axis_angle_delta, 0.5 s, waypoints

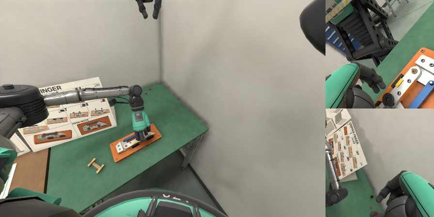R 498 122 532, 0 0 -100, 26 97 0, 8, tips 15 31 125, 15 63 125, 6 43 74, -10 40 66, -21 39 59. L 355 179 75, 0 0 -100, 91 41 0, 32, tips 16 -23 125, 24 -70 125, 7 -70 125, -10 -40 66, -21 -39 60. Base. Camera 92 14 569, 68 12 -73, 17 -99 -1

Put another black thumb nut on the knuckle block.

right position: 0.0 0.0 0.0; gripper: 0.7; thumb: 0.0 0.0 0.0; index: 0.0 0.0 0.0; middle: 0.0 0.0 0.0; ring: 0.0 0.0 -0.1; little: 0.0 0.0 0.0
left position: 0.0 0.0 0.0; gripper: 3.1; thumb: 0.0 0.0 0.0; index: 0.0 -0.1 0.0; ring: 0.0 0.0 0.0; little: 0.0 0.0 0.0
base: 0.4 0.0 -3.9
